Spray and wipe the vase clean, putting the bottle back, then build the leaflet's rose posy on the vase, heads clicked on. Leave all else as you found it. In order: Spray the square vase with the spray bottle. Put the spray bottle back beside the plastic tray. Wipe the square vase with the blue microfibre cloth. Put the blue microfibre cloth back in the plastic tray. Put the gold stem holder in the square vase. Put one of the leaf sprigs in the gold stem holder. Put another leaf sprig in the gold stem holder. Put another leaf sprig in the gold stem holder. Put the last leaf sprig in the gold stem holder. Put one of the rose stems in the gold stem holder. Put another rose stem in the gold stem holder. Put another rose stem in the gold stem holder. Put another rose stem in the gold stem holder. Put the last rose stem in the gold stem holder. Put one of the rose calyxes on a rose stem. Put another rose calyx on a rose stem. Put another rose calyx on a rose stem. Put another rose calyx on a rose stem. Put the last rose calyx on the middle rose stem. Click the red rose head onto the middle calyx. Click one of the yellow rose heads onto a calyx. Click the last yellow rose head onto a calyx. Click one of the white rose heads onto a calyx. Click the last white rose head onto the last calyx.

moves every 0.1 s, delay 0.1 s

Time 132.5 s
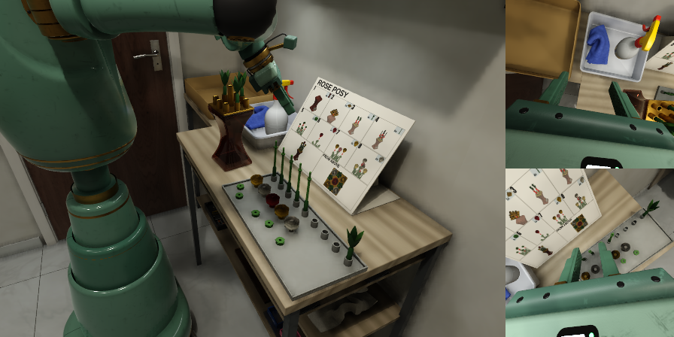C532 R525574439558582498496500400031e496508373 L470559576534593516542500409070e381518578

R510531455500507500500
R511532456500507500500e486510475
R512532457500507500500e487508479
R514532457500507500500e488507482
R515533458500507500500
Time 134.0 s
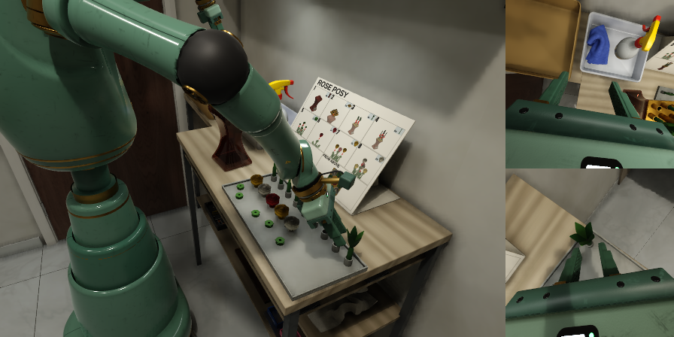C532 R552625381555582484472499404031e486525357 L470559576534593516542500409070e381518578

R500499501
hold
hold
hold
R500500501
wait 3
R508510499
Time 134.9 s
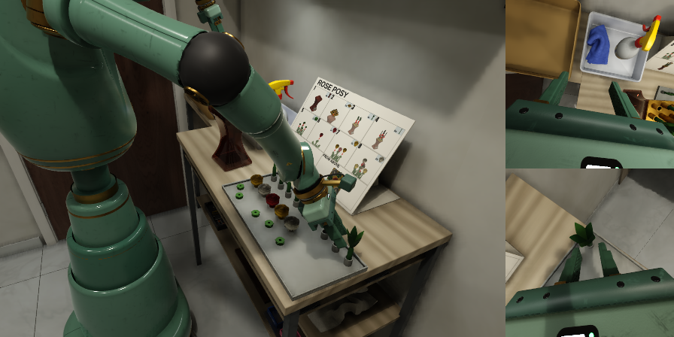C532 R552625382555582484473500404031e487526358 L470559576534593516542500409070e381518578

R516521497
R517524496
R513518497
R506510498
hold
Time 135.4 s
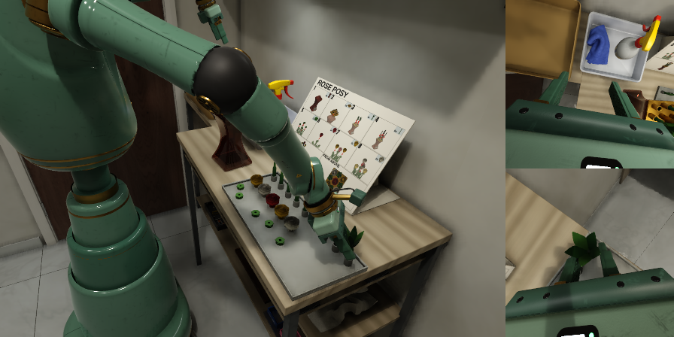C532 R559634381555582484473500404031e489533366 L471559576534593516542500409070e381518578

R500499499
hold
hold
R500500500500500500470
hold
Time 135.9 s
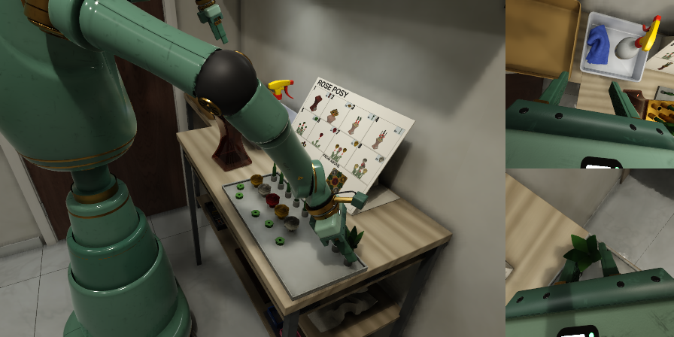C532 R559635381555582484473500404031e489533366 L470559576534593516542500409070e381518578

hold
hold
R499497500
R499488499
R500478500
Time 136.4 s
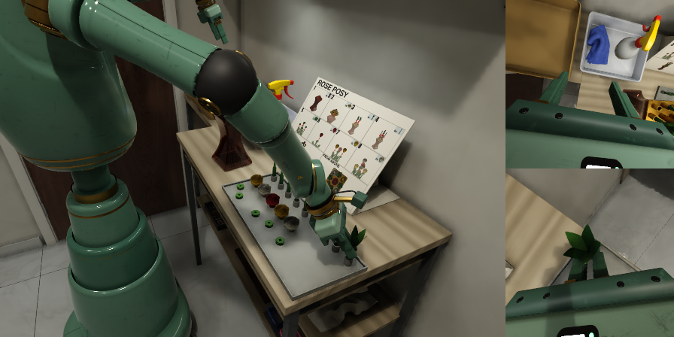C532 R559634381555582484473500404011e489533366 L470559576534593516542500409070e381518578

R498478503
R494483507
R487484518
R480481530
R475477537
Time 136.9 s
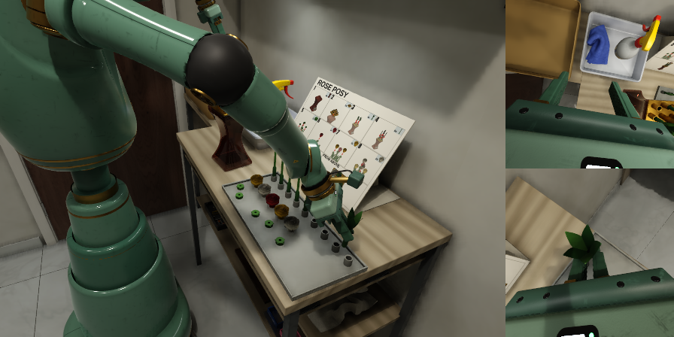C532 R555624386555582484473500404011e488527360 L470559576534593516542500409070e381518578

R473476540
R472475541500498500500
R471475542500494500500
R471474541500492500500
R470474541500491501500e505493506
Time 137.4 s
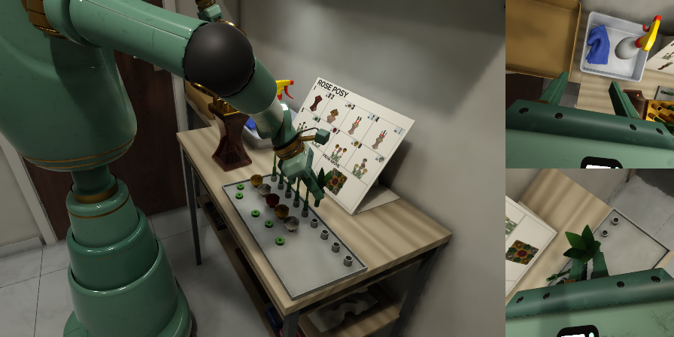C532 R541611407557581487478500402011e488524359 L470559576534593516542500409070e381518578

R471473541499490501500e507492509
R471472539499489500500e507493511
R470471539500488500500
R469471538500488500500
R468470537500487500500
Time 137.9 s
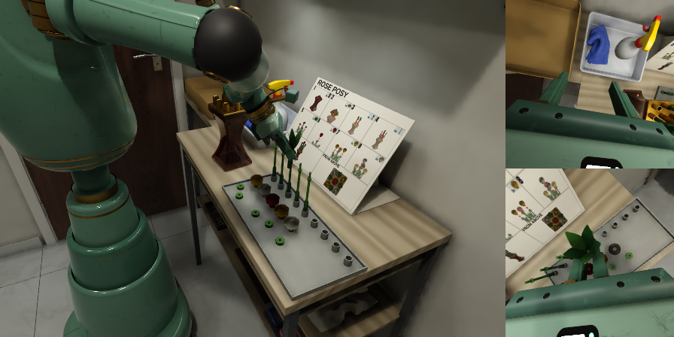C532 R525596428558581498497499400011e491520363 L470559576534593516542500409070e381518578

R468470537500487500500
R468470536499487500500e511488522
R467470536499487500500
R467471537500487500500
R467473538500488500500
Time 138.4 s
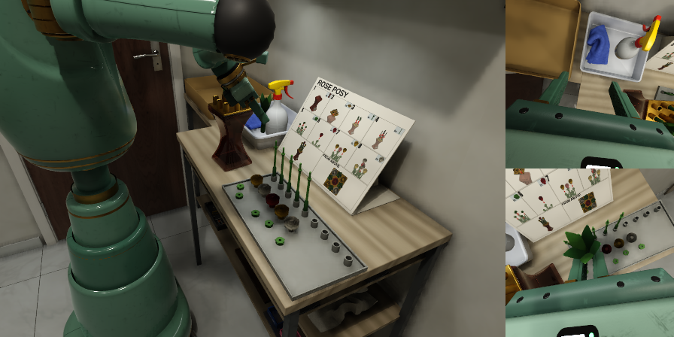C532 R507580447557581511521499402011e496515373 L470559576534593516542500409070e381518578

R467477539500488500500
R467480541500487500500
R467485544500487500500e505488551
R468491547500488500500
R470497549500489500500
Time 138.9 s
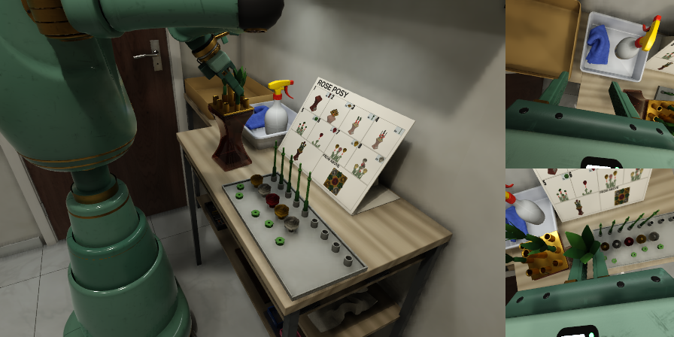C532 R490570468554581523542498409011e500509395 L470559576534593516542500409070e381518578

R472502549500489500500
R475507546501490500500
R479511542501492500500
R486513529501495500500
R493512515501497500500
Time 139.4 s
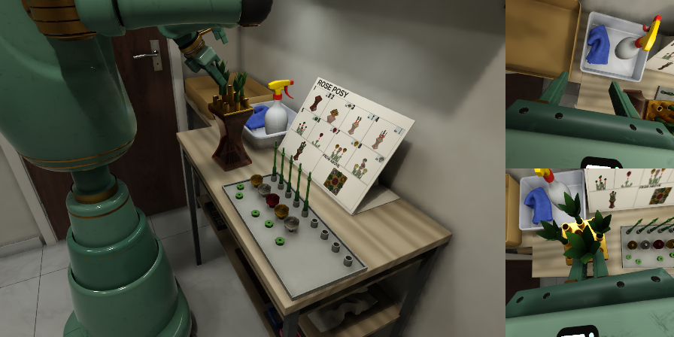C532 R477573492550581532557497418011e497511421 L470559576534593516542500409070e381518578

R498507504
R500502500
hold
hold
R499504501
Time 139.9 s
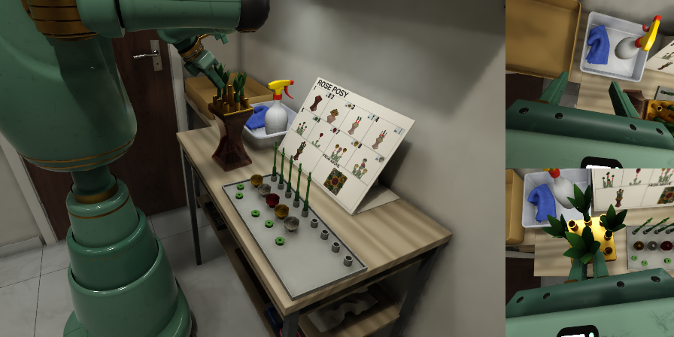C532 R476575495549581533558498419011e496514425 L470559576534593516542500409070e381518578

R499508501
R499510500
R500509499
R500506500
hold
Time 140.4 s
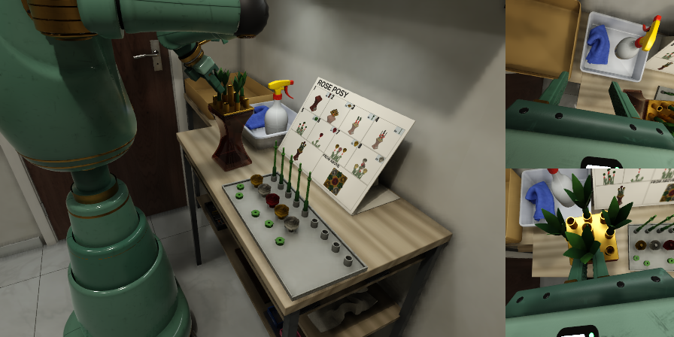C532 R476579495549581533558498419011e496517425 L470559576534593516542500409070e381518578

hold
hold
hold
hold
hold
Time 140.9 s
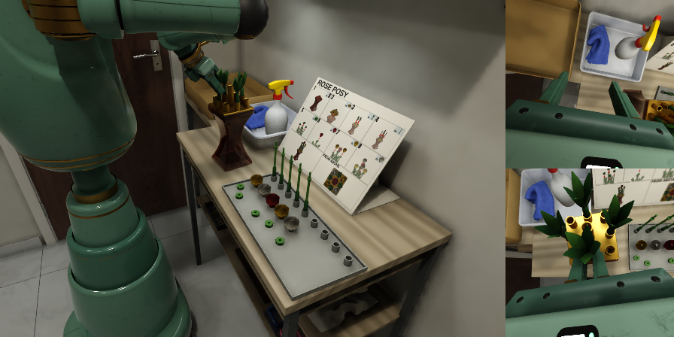C532 R475580495549581533558498419011e496517425 L470559576534593516542500409070e381518578

R499509499
R499517499
R500513500
R500505500500499500515
R500501500500499500510
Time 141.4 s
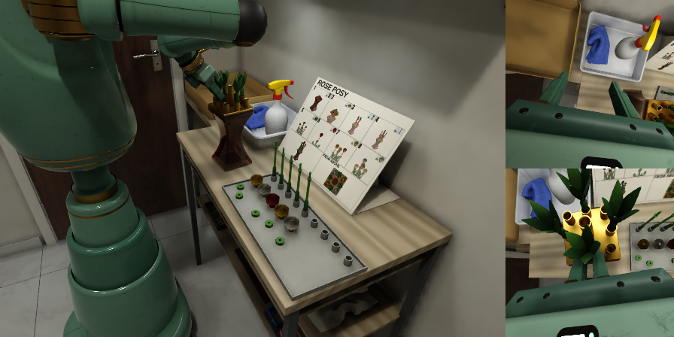C532 R475584495549580533558498419013e495521425 L470559576534593516542500409070e381518578

R500500500500500500500
hold
R498497498
R492487494
R486476491
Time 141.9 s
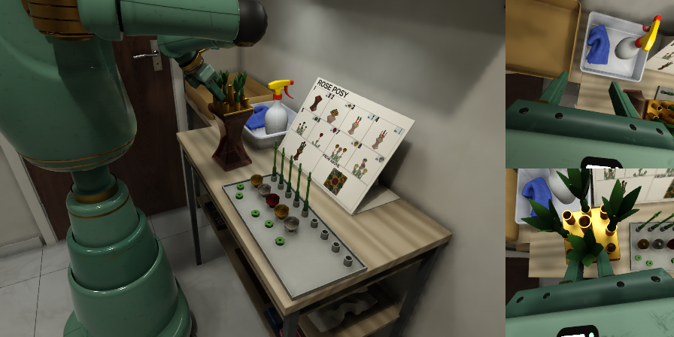C532 R475584495549581533559498419021e495521425 L470559576534593516542500409070e381518578

R483472489
R485474488
R493484486499501501500
R504494482497503503500
R518501474496505506500
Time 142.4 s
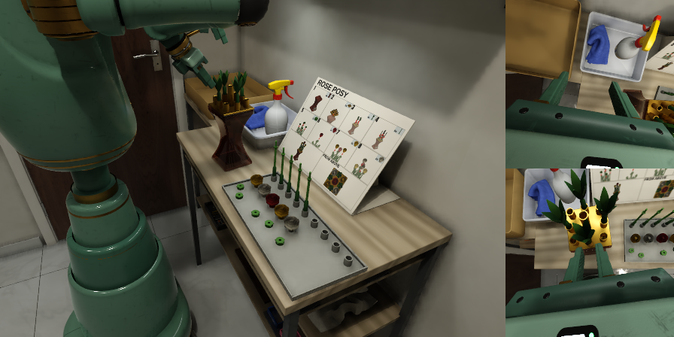C532 R469573488548581532558498419021e496511425 L470559576534593516542500409070e381518578

R528505468495506509503
R537506470494508511500
R543506477493509512500
R546510485493510513500
R545514490494510513500
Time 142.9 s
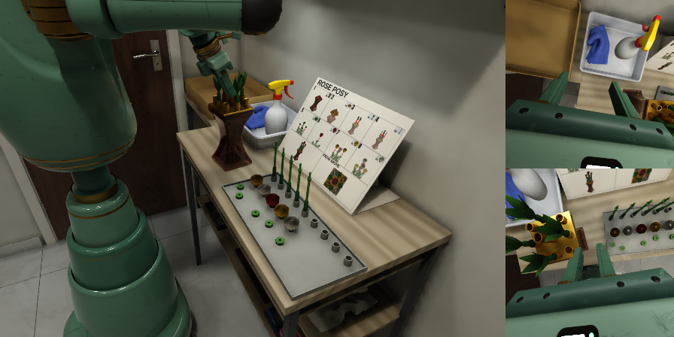C532 R487575475536592518547499412024e500512404 L470559576534593516542500409070e381518578

R543520490494510513500
R541526489495509514500
R538530489496509513500
R535532489496508512500
R530532490497507510500
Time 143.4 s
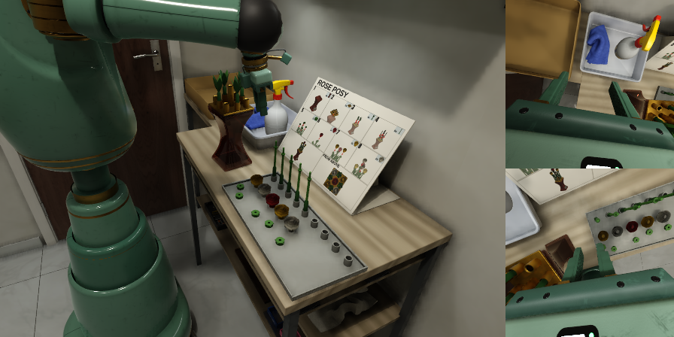C532 R510588469514599504531499405024e500518396 L470559576534593516542500409070e381518578

R524531492498506508500
R515526495499504504500
R507520497
R502511499
hold
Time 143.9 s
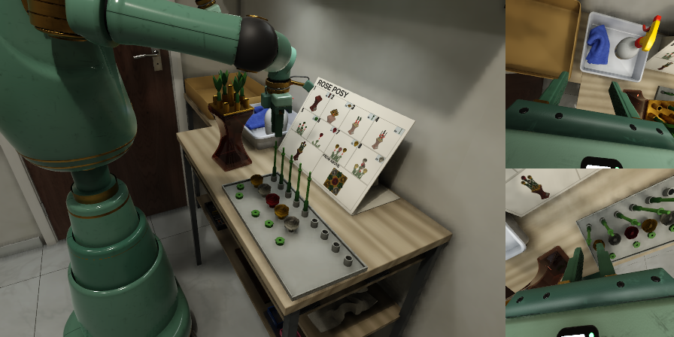C532 R519602466503600500524499403024e499526399 L470559576534593516542500409070e381518578

hold
R499499500500500500500
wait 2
R500510500
R500520500
R500523500
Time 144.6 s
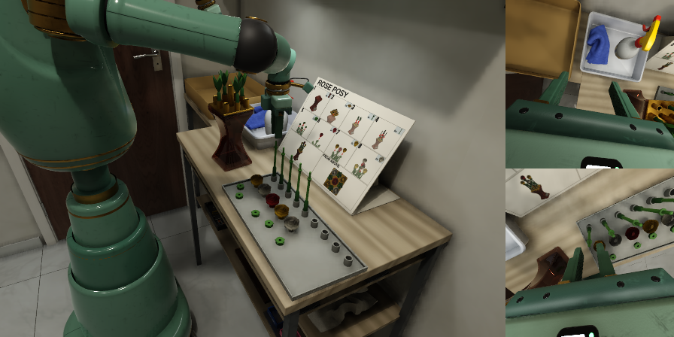C532 R519604466504600500524499403024e499528399 L470559576534593516542500409070e381518578

R501517500
R499510500
R499503500
hold
R500499500500500500476
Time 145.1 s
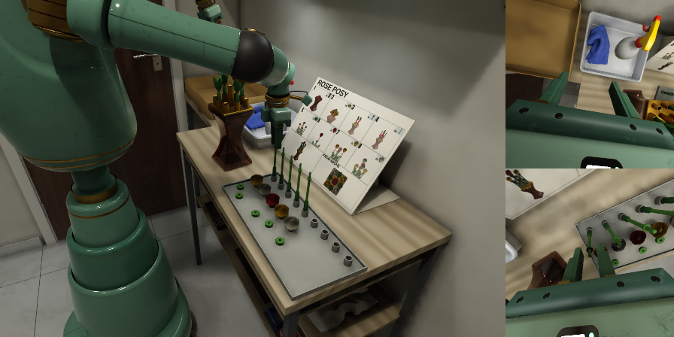C532 R519612467504600500524499403024e497532401 L470559576534593516542500409070e381518578

hold
hold
hold
R499497499
R499486499
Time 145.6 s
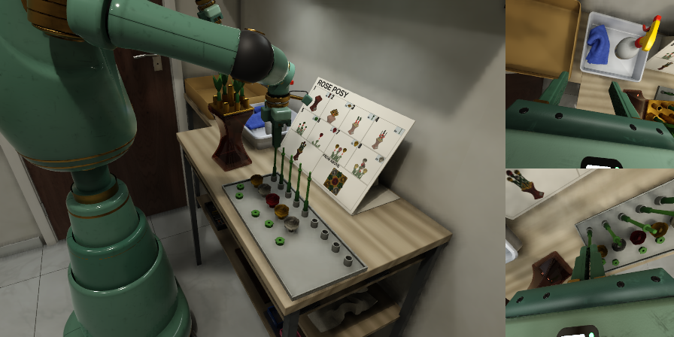C532 R519612467504600500524499403004e497532401 L470559576534593516542500409070e381518578

R499472500
R498461505
R496454511500501500500
R493451518499502501500
R491451523499503501500
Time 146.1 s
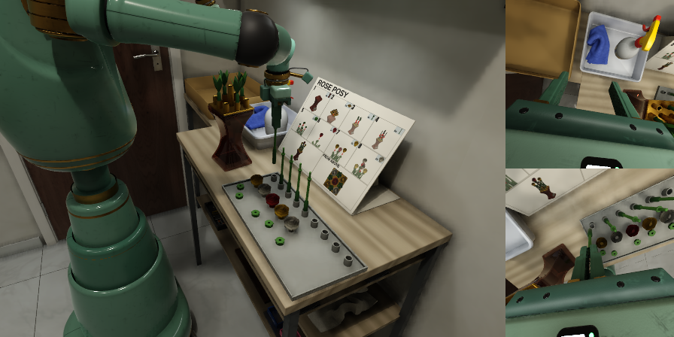C532 R518594470504600501523500403004e499524400 L470559576534593516542500409070e381518578

R489451525499504501500
R486451525500504500500
R484452522500504500500
R481453520499504501500
R478456522499504501500
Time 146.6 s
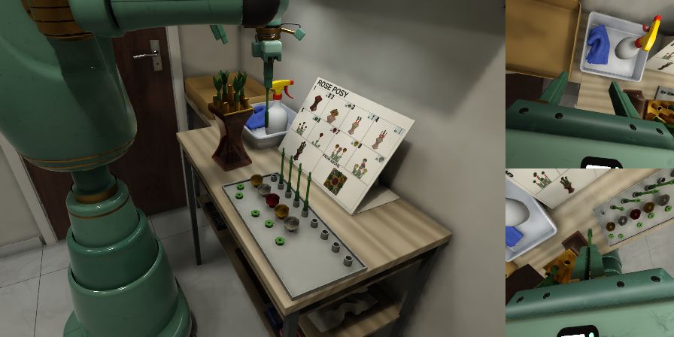C532 R511568482503600500516499401004e500510409 L470559576534593516542500409070e381518578

R474460525499504500500
R472467528500503500500
R474475528500502501500
R483488520
R490498511500501500500
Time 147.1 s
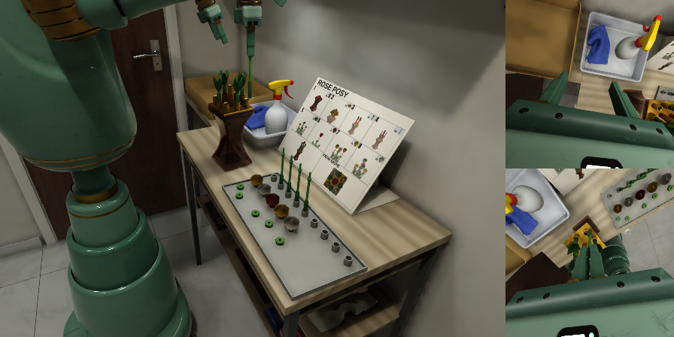C532 R498551495502600498511498401004e495496422 L470559576534593516542500409070e381518578

hold
hold
hold
R499500500
hold
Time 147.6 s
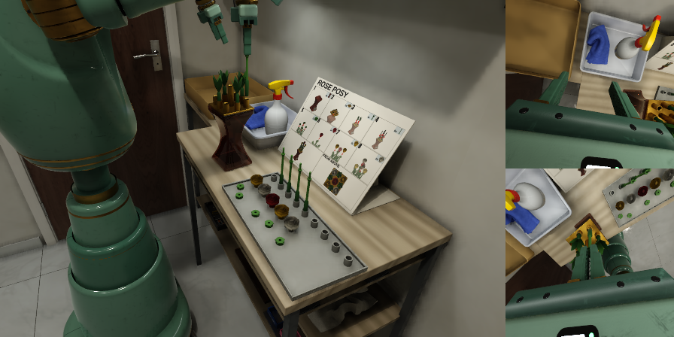C532 R496551497502600498510498401004e494495425 L470559576534593516542500409070e381518578

hold
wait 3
R499504500
R498508500
R499510500
R499509500
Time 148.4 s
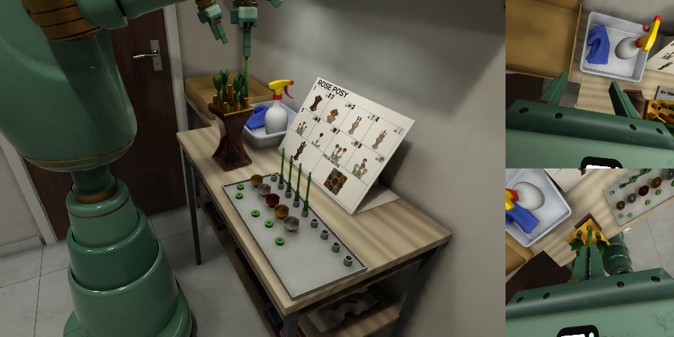C532 R496553497502600498510498401004e494496426 L470559576534593516542500409070e381518578

R499505500
hold
R500500499
hold
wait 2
R499508500
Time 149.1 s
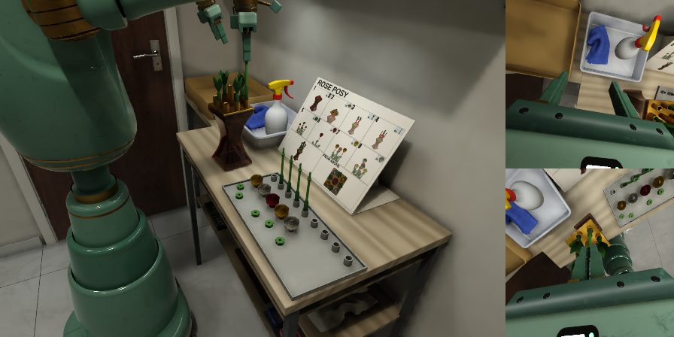C532 R496556497502600498510498401004e495498426 L470559576534593516542500409070e381518578

R499516500
R499514499
R500505499500500500514
R500500499500500500512
hold
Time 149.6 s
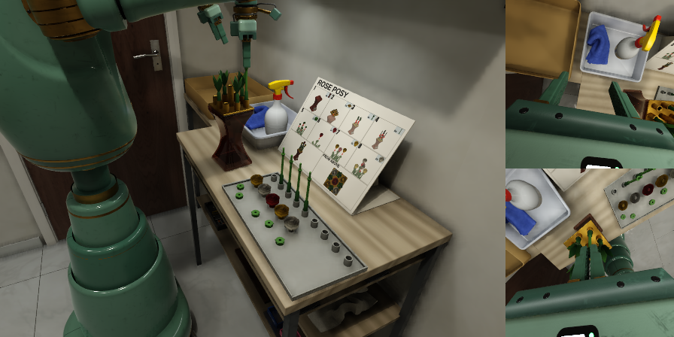C532 R496561497502600498510498401004e495501426 L470559576534593516542500409070e381518578

hold
R500497500
R499487500
R499476500
R500478498
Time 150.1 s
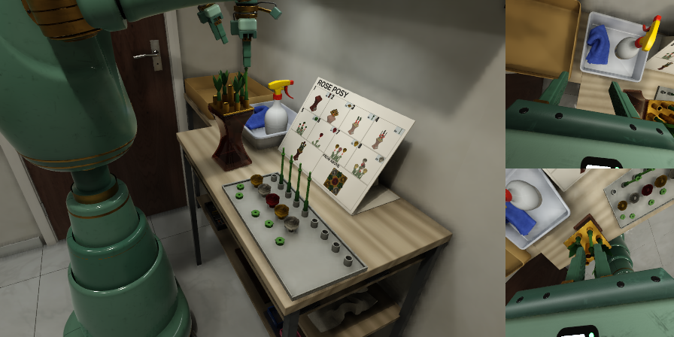C532 R496559497502600498510498401016e495499426 L470559576534593516542500409070e381518578

R501487492
R505499480500501500500
R509509468500503499508
R513519460500506498500
R517525458500508497500
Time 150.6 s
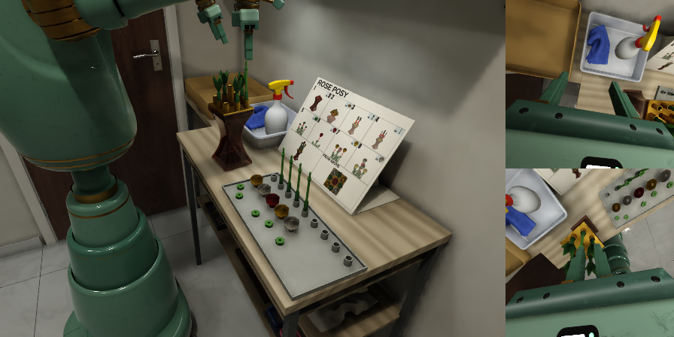C532 R498554490503600499508498400024e497496418 L470559576534593516542500409070e381518578

R519530462500510496500
R520534466500511495500
R522537470500512495500
R523539472500512495500
R523540474500511495500
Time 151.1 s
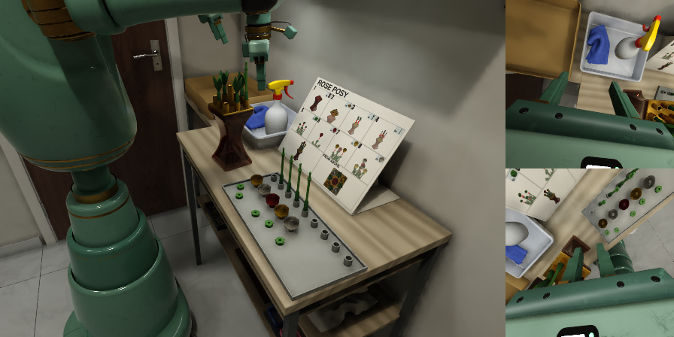C532 R509571471510599498490499401024e500504400 L470559576534593516542500409070e381518578

R522541474499510495500
R521542477499508496500
R519542480500506497500
R514539485
R509532492
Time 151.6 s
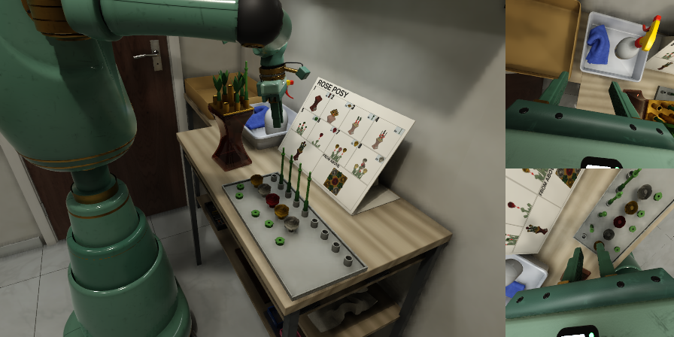C532 R520593458516599495473499404024e500516393 L470559576534593516542500409070e381518578

R504518497
R501506500
hold
R499499500500500500500
R500501500
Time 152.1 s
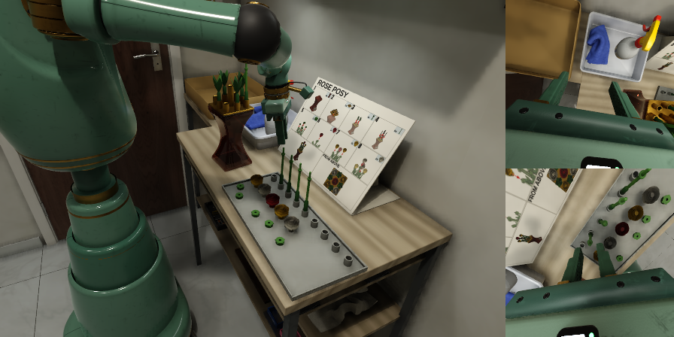C532 R523602456517598495473500404024e499521393 L470559576534593516542500409070e381518578

R501510499
R502519499
R502521499
R502517499
R500510499
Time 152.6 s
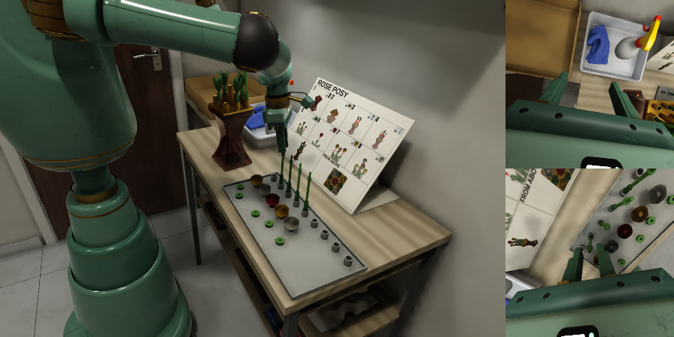C532 R524610456517598495473500404024e499525394 L470559576534593516542500409070e381518578

hold
hold
R500499500500500500476
hold
hold
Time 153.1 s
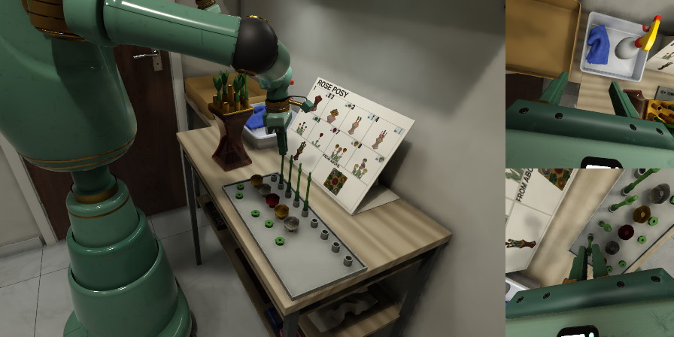C532 R524611456517598495473500404004e499526395 L470559576534593516542500409070e381518578

hold
R499497499
R499486499
R499472500
R495460503
R489452505
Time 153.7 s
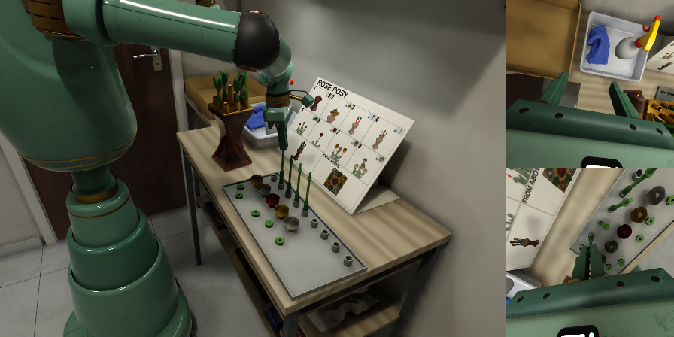C532 R524606456517598495473500404004e499523393 L470559576534593516542500409070e381518578

R483450508
R478450511
R475452512
R473452513499499501500
R472453515
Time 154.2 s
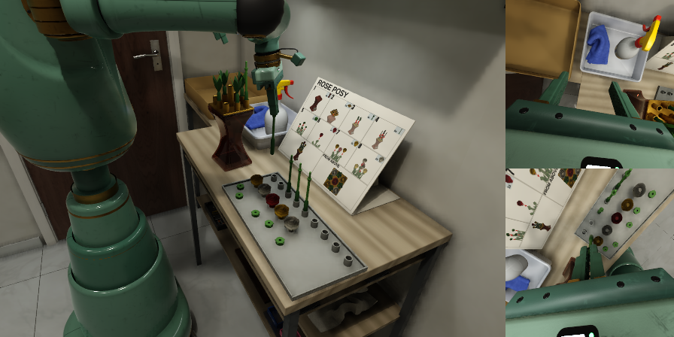C532 R515580460517598495473500404004e500509392 L470559576534593516542500409070e381518578

R472454516
R471454517
R471454517
R472455519
R473455521499499501500
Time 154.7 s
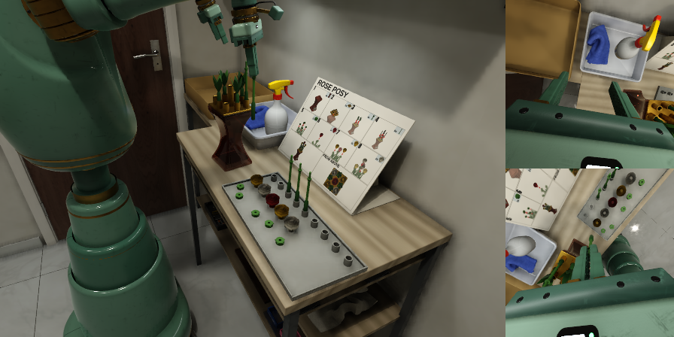C532 R500556468517598495473500404004e498492400 L470559576534593516542500409070e381518578

R474455523
R476455526
R479458530e483474530
R483461535e482479534
R490466540500499500500e480484539
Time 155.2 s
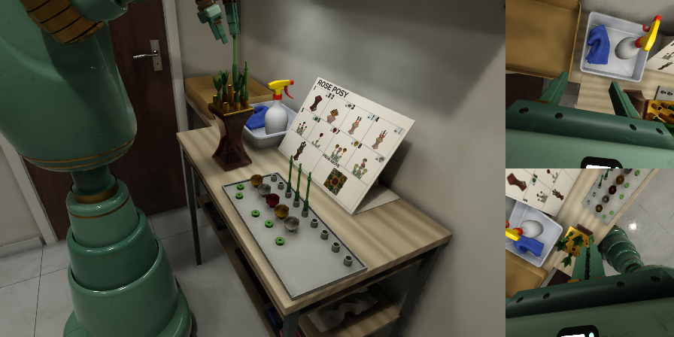C532 R487533481516599494474498403004e490475413 L470559576534593516542500409070e381518578

R496473544e479490542
R500487543e483501541
R503501539
R506520532
R506535526
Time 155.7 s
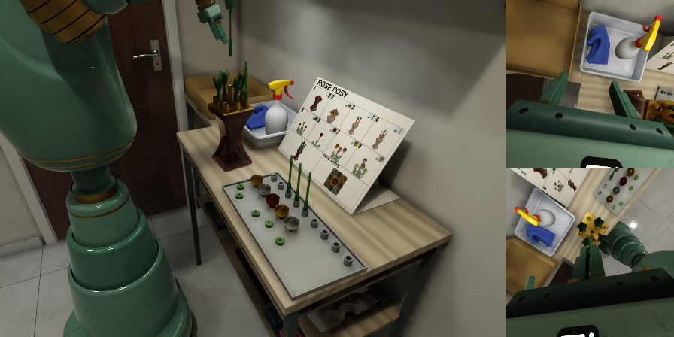C532 R485522503515599493475497403004e481473434 L470559576534593516542500409070e381518578

R505546517
R503552511501499500500
R502550505
R501542501
R500525499500500500500
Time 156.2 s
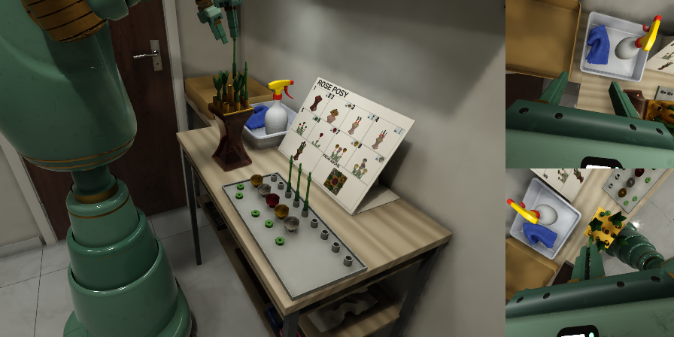C532 R487545512515599494475498403004e482487443 L470559576534593516542500409070e381518578

hold
hold
R500500499
hold
hold
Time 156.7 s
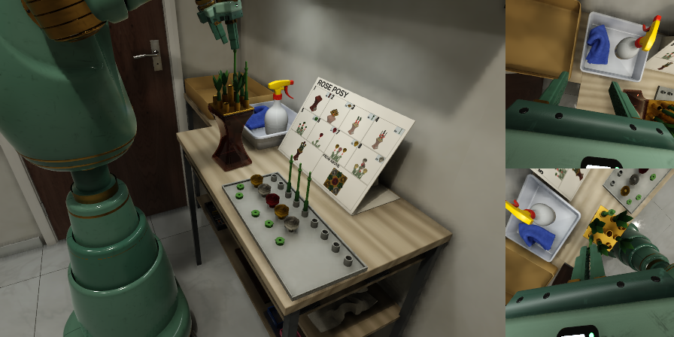C532 R487551512515599494475498403004e483490443 L470559576534593516542500409070e381518578

R500504500
R500509501
R501511501
R501509500
R499505499
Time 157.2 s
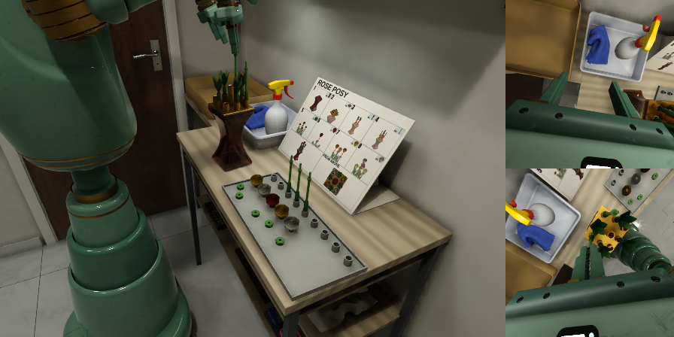C532 R487555513515599494475498403004e483492444 L470559576534593516542500409070e381518578

R499502499
hold
hold
R500508500
R500516500
R499513499
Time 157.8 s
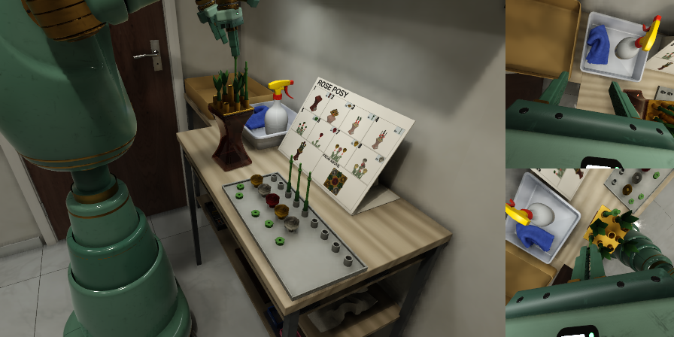C532 R487557512515599494475498403004e484494444 L470559576534593516542500409070e381518578

R499505499500500500514
R499501499500500500512
R500498500
R498486501
R496475501
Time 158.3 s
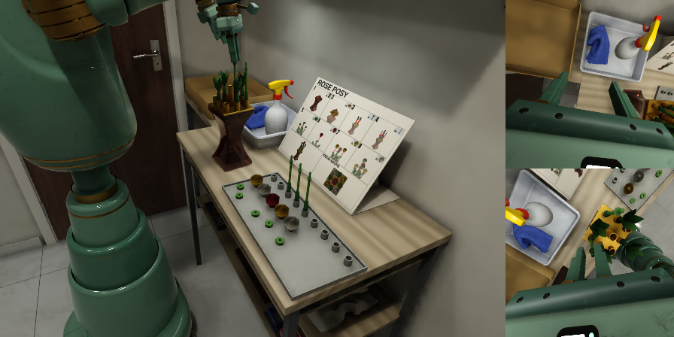C532 R487561512515599494475498403016e484496444 L470559576534593516542500409070e381518578

R498477498
R502484493
R512491480500498500500
R522494467500497500500
R527499456500496500500e524502456
